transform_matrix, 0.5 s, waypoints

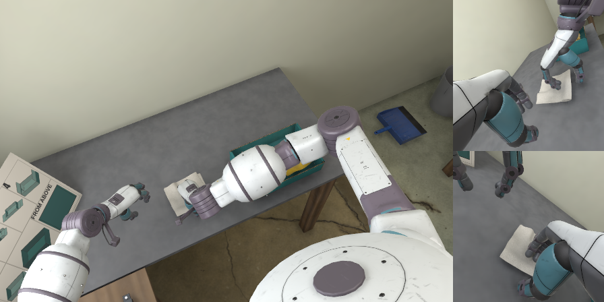R 652 19 763, -3 0 -100, 100 -2 -3, 51, tips 21 22 153, 30 94 155, 6 94 154. L 713 185 836, 12 -21 -97, -48 85 -24, 38, tips 21 -29 153, 30 -87 155, 6 -87 155. Base. Camera 112 144 2007, 46 -24 -85, -51 -86 -4
right matrix: 0.023 0.999 -0.031 0.652 1.000 -0.023 -0.003 0.019 -0.003 -0.031 -1.000 0.763; gripper: 0.051; thumb: 0.021 0.022 0.153; index: 0.030 0.094 0.155; middle: 0.006 0.094 0.154
left matrix: -0.870 -0.479 0.117 0.713 -0.493 0.845 -0.205 0.185 -0.001 -0.236 -0.972 0.836; gripper: 0.038; thumb: 0.021 -0.029 0.153; index: 0.030 -0.087 0.155; middle: 0.006 -0.087 0.155
base: 0.000 0.000 0.000

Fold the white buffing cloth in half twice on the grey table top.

right matrix: 0.014 0.999 -0.033 0.642 1.000 -0.014 -0.003 0.020 -0.003 -0.033 -0.999 0.761; thumb: 0.021 0.024 0.153; index: 0.030 0.095 0.154; middle: 0.006 0.093 0.154
left thumb: 0.021 -0.028 0.153
